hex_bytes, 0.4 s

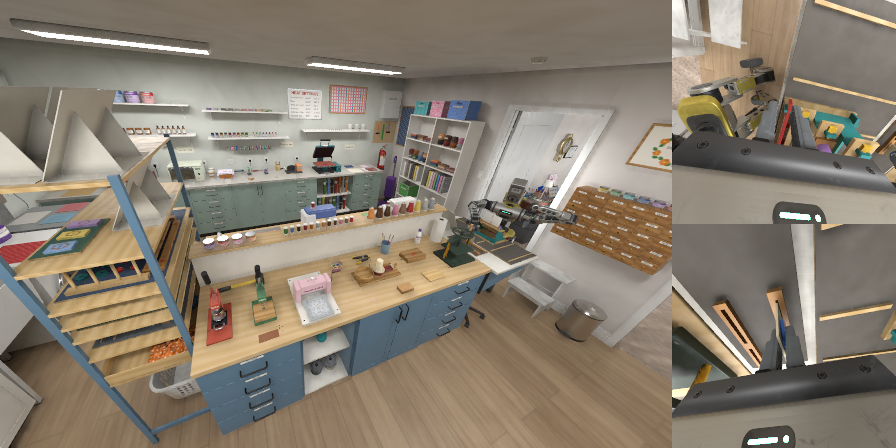R 1382 1124 1829, 7 97 -25, 91 3 41, 7. L 1854 987 1852, 2 100 1, -92 2 -40, 20. Base. Camera 1199, 2 49 87, 100 -5 0

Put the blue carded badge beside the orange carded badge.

7E47FF78C800800800FFF800800800800800800D19800800800
